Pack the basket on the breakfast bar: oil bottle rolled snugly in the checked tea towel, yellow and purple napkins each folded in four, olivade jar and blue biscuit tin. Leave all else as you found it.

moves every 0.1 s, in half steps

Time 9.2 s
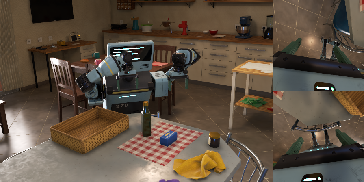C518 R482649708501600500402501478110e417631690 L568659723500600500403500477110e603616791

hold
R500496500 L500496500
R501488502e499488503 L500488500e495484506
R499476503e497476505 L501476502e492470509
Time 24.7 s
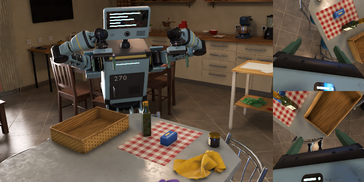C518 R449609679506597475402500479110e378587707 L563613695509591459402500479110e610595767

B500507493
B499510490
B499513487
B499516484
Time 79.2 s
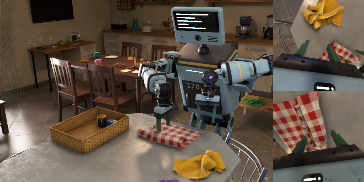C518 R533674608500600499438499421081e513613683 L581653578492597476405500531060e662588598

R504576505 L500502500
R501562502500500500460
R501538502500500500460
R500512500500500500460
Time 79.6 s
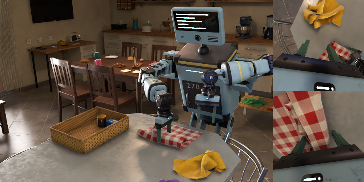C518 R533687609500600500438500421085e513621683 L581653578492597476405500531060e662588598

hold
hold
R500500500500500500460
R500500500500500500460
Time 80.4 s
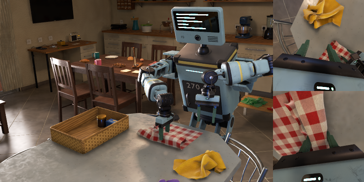C518 R533687609496600495438493422049e512619684 L581653578492597476405500531060e662588598

R496488495460500532500
R497488497458500532500
R499490496458498532500
R499492498460498532500
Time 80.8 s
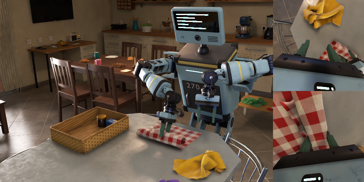C518 R532685608472589465445455430049e507611688 L581653578492597476405500531060e662588598

R499494498460500532500e506484498
R499494496460500532500
R501496496460500532500
R501496497461500529514
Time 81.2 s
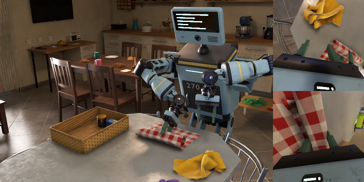C518 R532685608453565441460424448049e509611686 L581653578492597476405500531060e662588598

R502496499474500517511
hold
R500502500501500502500
R501500504
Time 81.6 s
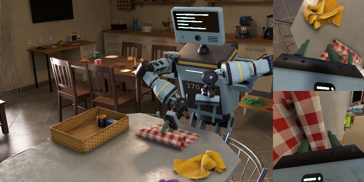C518 R532684607448554434466416458060e511613685 L581653578492597476405500531060e663588598

R514496519e502490499
R525492534503500497511e503484501
R525490534515500489500
R515486522529500478518
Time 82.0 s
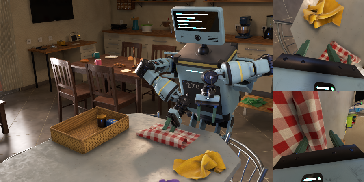C518 R536682613450559437464419454071e511610686 L581653578492597476405500531060e663588598

R505488509541502470500
R494488495544502467504
R493490490546500465500
R493494490545500463500
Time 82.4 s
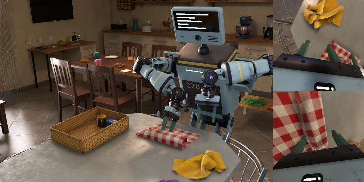C518 R536680613467586460447448433086e507606689 L581653578492597476405500531060e662588598

R493500490545500463500
R491510490544500465500
R493532492540500468500
R496548493535500472460
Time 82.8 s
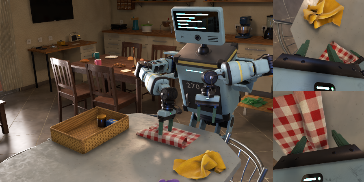C518 R534682611493599490438488422086e509614686 L581653578492597476405500531060e662588598

R499536498522500485460
R500512500507500496460
R500500500500500500460
R498500501498500501490
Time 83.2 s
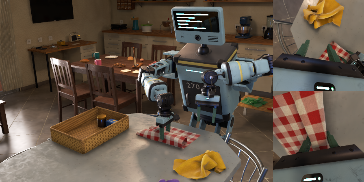C518 R534687611500600500438501421049e513619683 L581653578492597476405500531060e662588598

R497500499498500501490
R499500498500500500490
R500500500501500502490
R500500500497500503500
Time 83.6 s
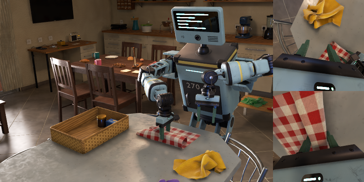C518 R534687611500600500438500421049e513620683 L581653578492597476405500531060e662588598

R497496497481500514500e483474512
R494490495467500527500
R497488497460500532500
R499488496457500530500
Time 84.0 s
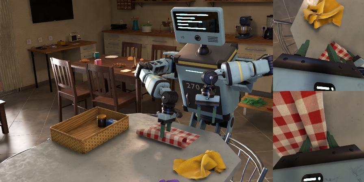C518 R534686610483596480440474424049e508613687 L581653578492597476405500531060e663588598

R499490496457498530500
R499492496460498532500
R499494498460500532500e513484494
R499496498460500532500
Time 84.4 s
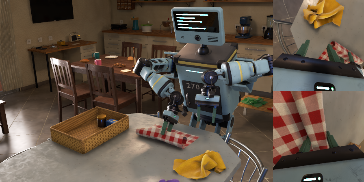C518 R533684610462579452451438438049e508608688 L581653578492597476405500531060e663588598

R499496498460500532500
R499498498461500529514
R501496497474500519511
hold
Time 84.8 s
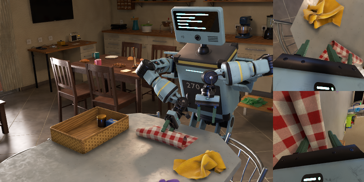C518 R533684609448554434466416457063e512611685 L581653578492597476405500531060e662588598

hold
R501500504
R514496519e504490499
R525492534503500497512e506486498
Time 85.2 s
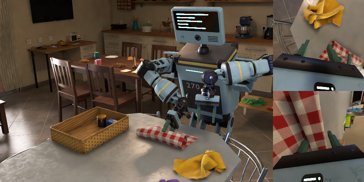C518 R534684611448554434466416457060e512610684 L581653578492597476405500531060e662588598

R525490534515500489500e492476509
R515488522529500478520
R504486505539500471500
R494488495544500467503
